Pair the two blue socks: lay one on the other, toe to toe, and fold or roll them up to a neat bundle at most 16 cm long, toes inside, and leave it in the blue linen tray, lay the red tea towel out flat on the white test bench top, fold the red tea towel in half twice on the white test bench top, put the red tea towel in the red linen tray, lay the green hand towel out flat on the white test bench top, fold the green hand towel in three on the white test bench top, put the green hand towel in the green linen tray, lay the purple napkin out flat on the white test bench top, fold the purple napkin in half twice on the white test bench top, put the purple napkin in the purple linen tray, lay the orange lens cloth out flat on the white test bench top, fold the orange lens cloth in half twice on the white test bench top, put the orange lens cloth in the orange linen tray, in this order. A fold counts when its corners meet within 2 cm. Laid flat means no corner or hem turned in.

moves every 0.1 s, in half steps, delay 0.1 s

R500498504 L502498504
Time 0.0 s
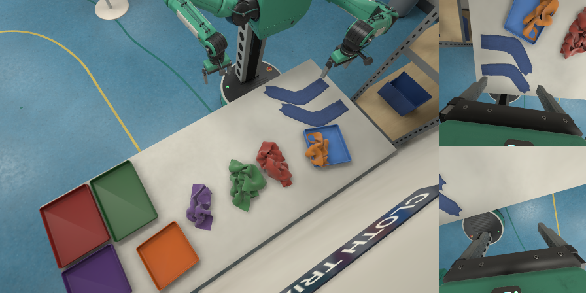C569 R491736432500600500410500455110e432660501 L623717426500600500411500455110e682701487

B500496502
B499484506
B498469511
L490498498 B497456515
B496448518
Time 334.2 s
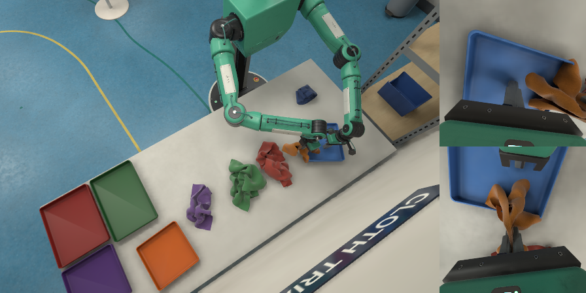C569 R603787362500600500541500409003e512736383 L638801366477597496403477488000e651731461

R500486506
hold
hold
hold
hold
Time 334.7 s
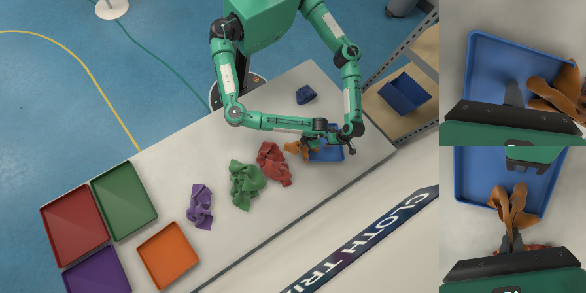C569 R603786363500600500541500409003e512736383 L638801366477597496404477488000e651731461

hold
R498490500
R498486496
R496482492
R496482492
R496480492
R496482494
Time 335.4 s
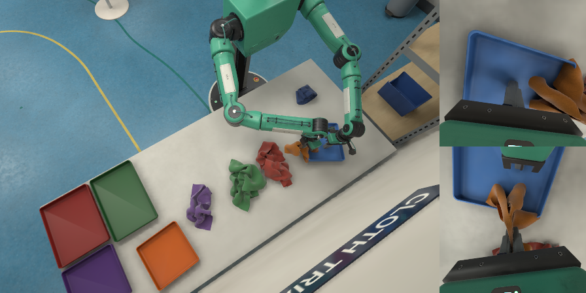C569 R603783361500600500541500409003e512735383 L638800366477597496404477488000e651730461

hold
R498490500
hold
hold
hold
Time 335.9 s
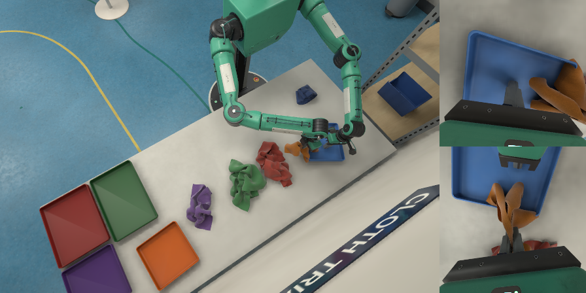C569 R602782360500600500541500409003e512734382 L638800366477597496404476488000e651730461

hold
R500488502
R500486502
R502482500
R502478500
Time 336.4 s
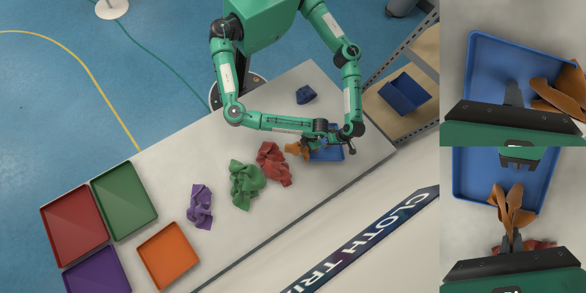C569 R602782360500600500541500409003e512734382 L638800366477597496404476488000e651730461

R502478500
R500480502
hold
R500488500
hold
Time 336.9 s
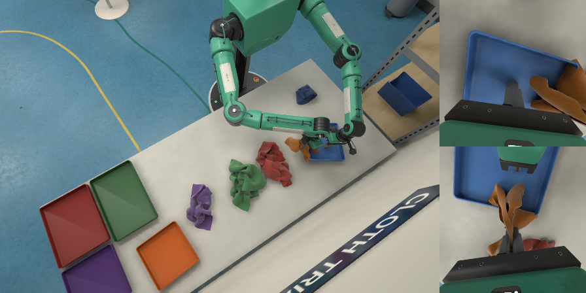C569 R603779360500600500541500409003e512733382 L638799366477597496404476488000e651730461

hold
hold
hold
hold
R502486502
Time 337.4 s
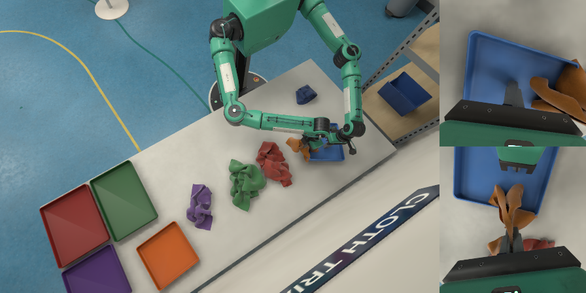C569 R603779360500600500541500409003e513733382 L637800366477597496404476488000e651730461

R504482502
R506478502
R508476502 L502522506
R508476500
R506478500
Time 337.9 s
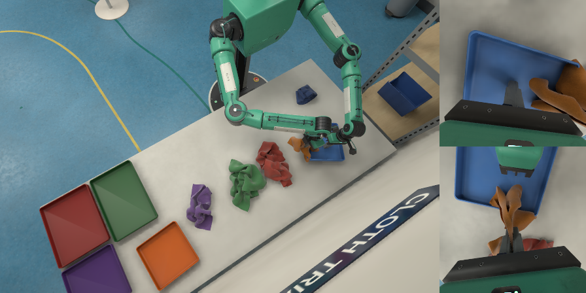C569 R604777360500600500541500409003e514732382 L637799366477597496404476488000e651730461

Re506490500
hold
hold
R502488502
hold
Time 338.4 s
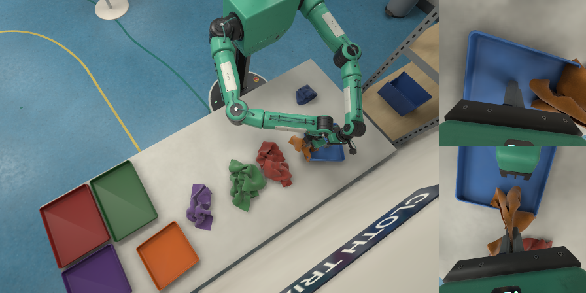C569 R604776360500600500541500409003e515731382 L638799366477597496404476488000e650730460

hold
hold
R502484502
R502480504
R502476506
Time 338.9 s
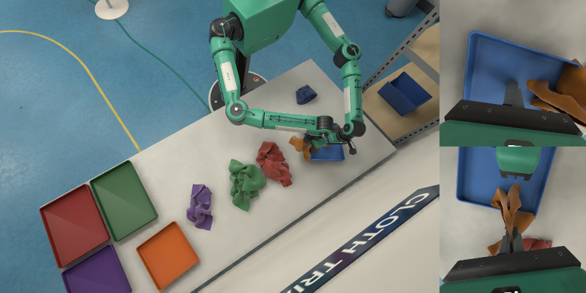C569 R605776360500600500541500409003e515731382 L637799366477597496404476488000e650730460

R502476506
R502476504
R502476504
hold
hold
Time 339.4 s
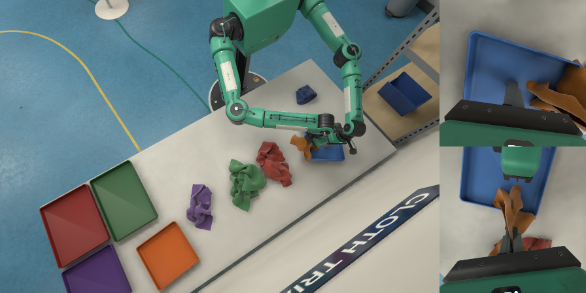C569 R605773361500600500541500409003e515730382 L638799366477597496404476488000e651729460

hold
hold
hold
hold
R502484500
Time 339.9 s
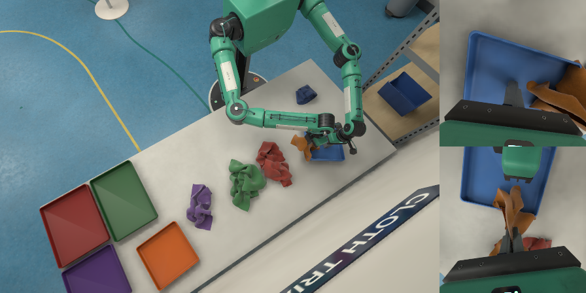C569 R605773361500600500541500409003e515729382 L638798366477597496404476488000e650729460

R502482498
R502478496
R502476496
R502476496
R502478496
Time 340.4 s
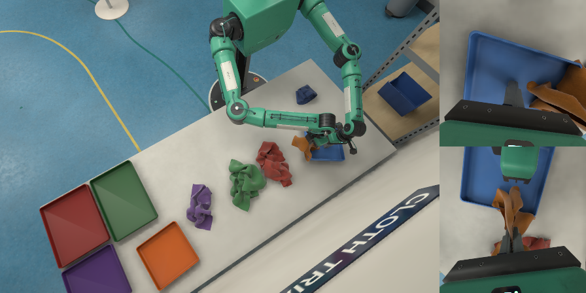C569 R606771361500600500541500409003e516728382 L637798366476597496404476488000e650729460

hold
R500482498
hold
hold
hold
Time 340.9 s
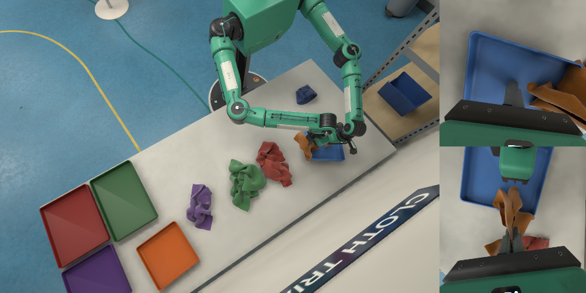C569 R606770360500600500541500409003e516728382 L637798366476597496404476488000e650729460

hold
hold
R502480500
R504476502
R504472502
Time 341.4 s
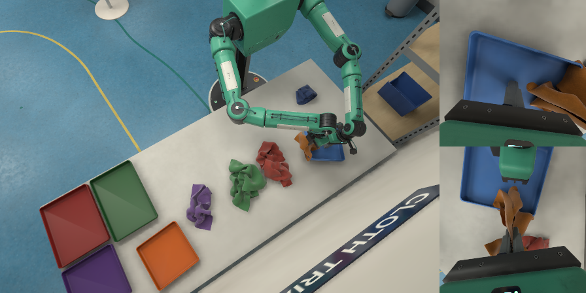C569 R606770360500600500541500409003e516728382 L637798366476597496404476488000e650729460

R502472500
R502474500
hold
hold
hold
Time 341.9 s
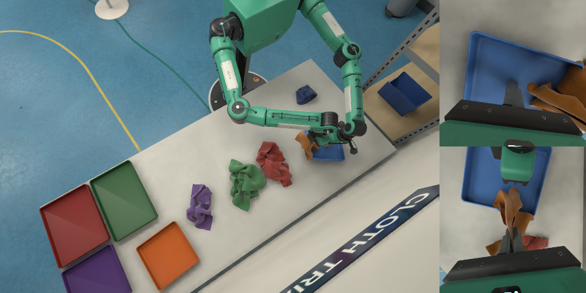C569 R606768360500600500541500409003e517727382 L637797366476597496404476488000e651729460

hold
hold
hold
R502478500
R504474500
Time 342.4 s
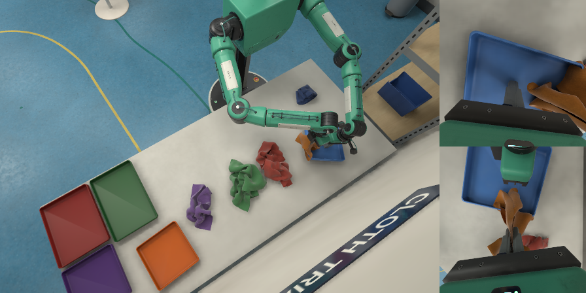C569 R606768360500600500541500409003e517727382 L637798366476597496404476488000e650729460

R506474500
R506476500
R504478500
hold
hold
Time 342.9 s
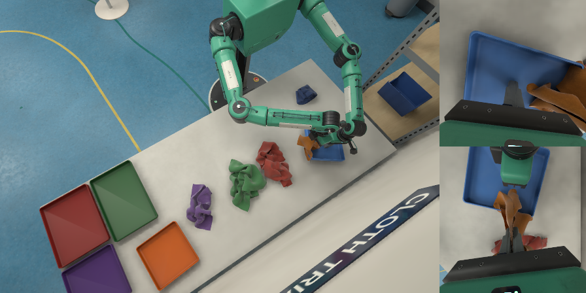C569 R607766360500600500541500409003e518726382 L637797366476597496404476488000e650729460

hold
hold
hold
R502478498
R500476496
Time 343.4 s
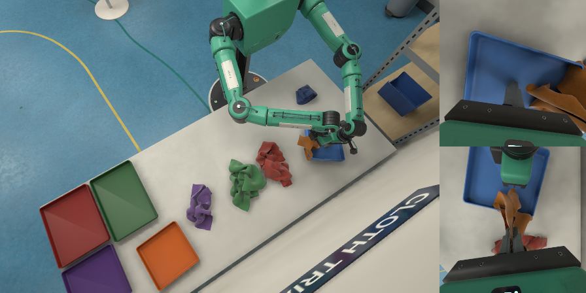C569 R607766360500600500541500409003e518726382 L637797366476597496404476488000e650729460

R500474494
R498476494
hold
hold
R502480500
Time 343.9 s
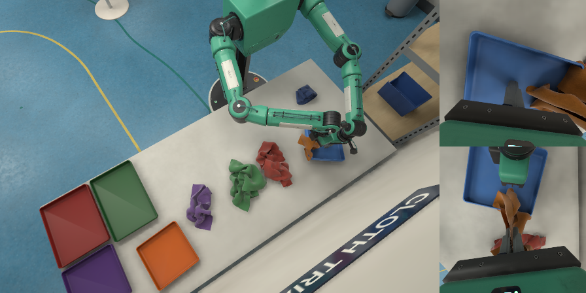C569 R607764359500600500541500409003e518725382 L637797366476597495404476488000e650729460

hold
R500482500
hold
hold
R500480498
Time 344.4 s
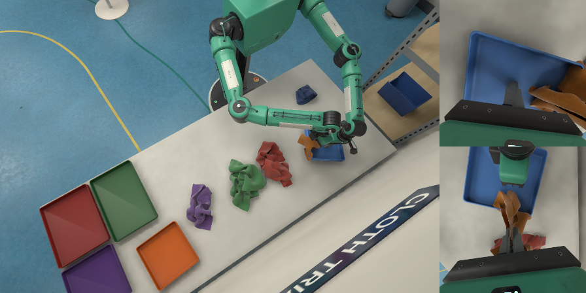C569 R607764359500600500541500409003e518725382 L637797366476597495404476488000e650729460

R500476498
R500474498
R498474498
hold
hold
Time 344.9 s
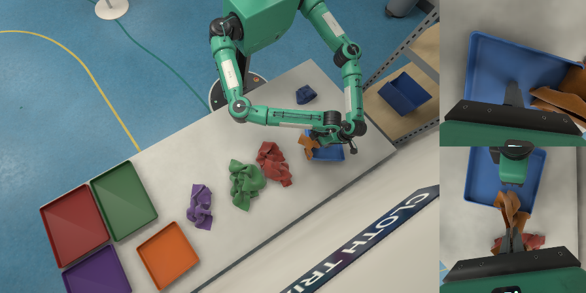C569 R607763359500600500541500409003e518724382 L637797366476597495404475488000e650729460

hold
hold
hold
R500480498
R502478498
R502476500
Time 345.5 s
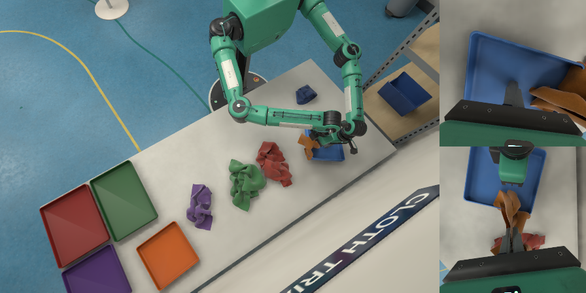C569 R607763359500600500541500409003e518724382 L637797366476597495404475488000e650729460

R502474500e508480498
R502474500
hold
hold
hold
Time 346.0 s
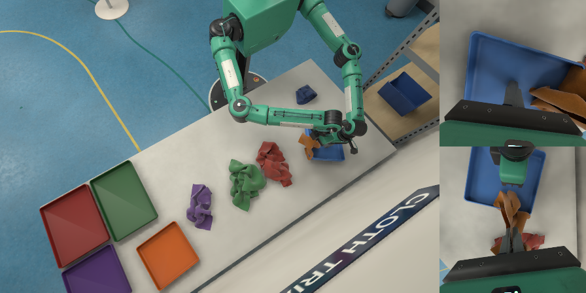C569 R607762359500600500541500409003e518723382 L637797366476597495404475488000e651729460

hold
hold
hold
R502478496
R502476494
R502474492
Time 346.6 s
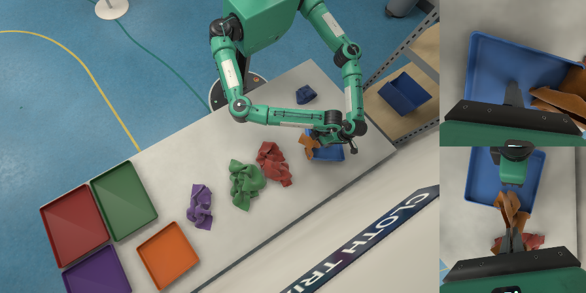C569 R607761359500600500541500409003e519723382 L637797366475597495404475488000e651729460

R502474492
hold
hold
hold
hold
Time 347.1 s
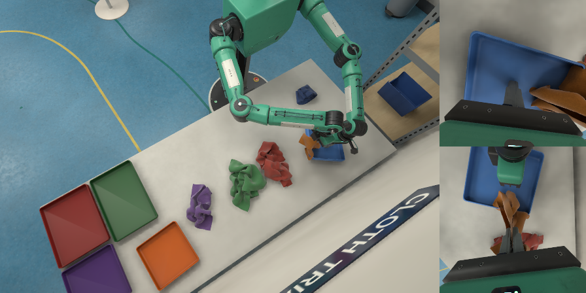C569 R608761358500600500541500409003e519722382 L637797366475597495404475488000e651729460

hold
hold
R498476500
R498474502
R500474504
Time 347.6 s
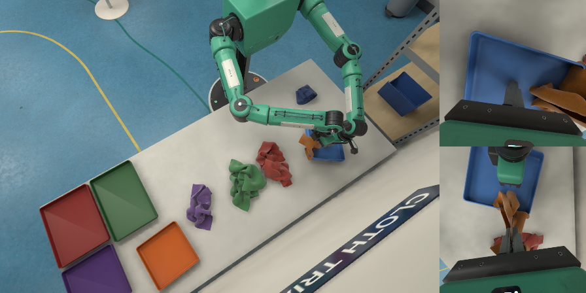C569 R607761358500600500541500409003e519722382 L637797366475597495404475488000e651729460

R500474504
hold
hold
hold
hold
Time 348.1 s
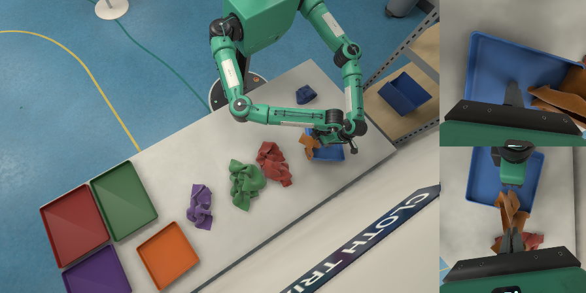C569 R607760359500600500541500409003e519722382 L637797366475597495404475488000e651729460

hold
R500480500
hold
hold
R502478500
R504474500
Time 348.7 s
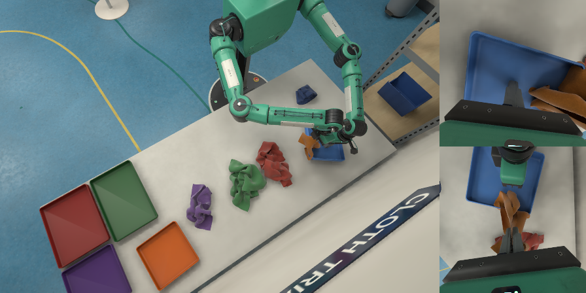C569 R607759359500600500541500409003e519722382 L637797366475597495404475488000e651729460

R506472500
R504474500
R502476500
hold
hold
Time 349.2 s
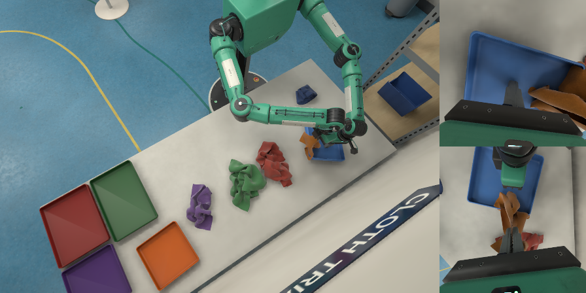C569 R608758359500600500541500409003e520721382 L637797366475597495404475488000e651729460

hold
hold
hold
hold
hold
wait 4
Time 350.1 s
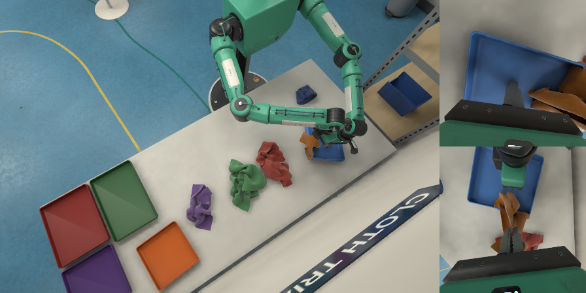C569 R608758359500600500541500409003e520721382 L637797366475597495404475488000e651729460

R500480498
hold
hold
hold
hold
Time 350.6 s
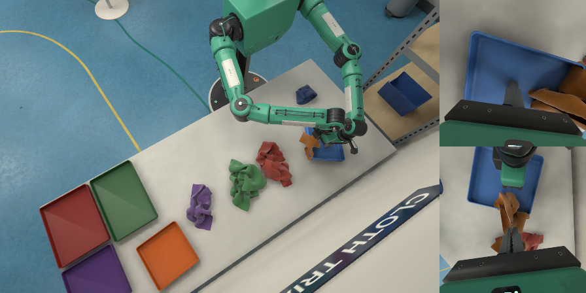C569 R608758359500600500541500409003e520721382 L637797366475597495404475488000e651729460

hold
hold
hold
hold
hold
hold
